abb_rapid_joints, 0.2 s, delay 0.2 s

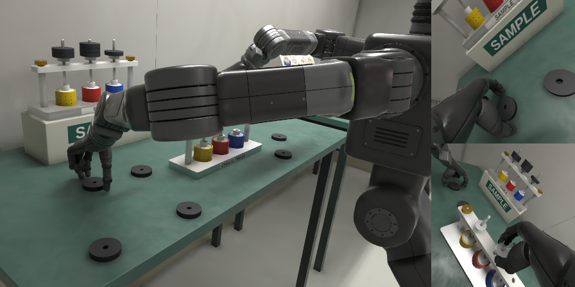R joints 95 24 -90 109 59 -74 67, 468 19 1016, 2 0 -100, 92 40 2, 24, tips 15 26 124, 24 65 125, 6 66 125, -10 43 56, -22 42 51. L joints 83 63 -100 86 66 -40 35, 559 393 869, 0 0 -100, -100 2 0, 75, tips 15 -2 124, 24 -92 125, 6 -92 125, -10 -40 66, -21 -39 60. Torso joints 306. Base. Camera -119 847 1272, 55 -76 -35, -79 -61 9
T_ROB_R: MoveAbsJ [95.2,24.1,-89.6,109.1,58.7,-73.6,66.6], vmax, fine, tool0;
T_ROB_R: g_MoveTo 24.3;
T_ROB_R: Set_thumb [14.7,26.0,124.3];
T_ROB_R: Set_index [23.7,65.0,125.4];
T_ROB_R: Set_middle [6.1,65.6,124.9];
T_ROB_R: Set_ring [-10.2,42.9,55.5];
T_ROB_R: Set_little [-21.9,41.8,50.7];
T_ROB_L: MoveAbsJ [83.2,63.0,-99.6,86.1,65.7,-40.0,35.1], vmax, fine, tool0;
T_ROB_L: g_MoveTo 75.2;
T_ROB_L: Set_thumb [14.7,-1.6,124.1];
T_ROB_L: Set_index [23.5,-91.8,125.3];
T_ROB_L: Set_middle [6.2,-91.8,125.4];
T_ROB_L: Set_ring [-9.6,-40.1,65.8];
T_ROB_L: Set_little [-21.1,-38.8,59.6];
Set_torso [306.2];
Set_base [0.0,0.0,0.0];

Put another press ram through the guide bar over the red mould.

T_ROB_R: MoveAbsJ [94.8,24.2,-91.0,109.2,57.5,-72.4,67.3], vmax, fine, tool0;
T_ROB_R: g_MoveTo 9.3;
T_ROB_R: Set_thumb [16.3,42.2,120.2];
T_ROB_R: Set_index [22.1,55.2,122.4];
T_ROB_R: Set_middle [6.1,59.5,122.6];
T_ROB_R: Set_ring [-10.6,42.4,56.0];
T_ROB_R: Set_little [-21.4,41.8,50.7];
T_ROB_L: MoveAbsJ [83.2,63.0,-99.6,86.0,65.7,-40.0,35.0], vmax, fine, tool0;
T_ROB_L: g_MoveTo 75.3;
T_ROB_L: Set_thumb [14.8,-2.2,124.1];
T_ROB_L: Set_index [23.5,-92.0,125.3];
T_ROB_L: Set_middle [6.1,-91.2,125.3];
T_ROB_L: Set_ring [-9.6,-40.1,65.6];
T_ROB_L: Set_little [-21.3,-39.2,59.3];
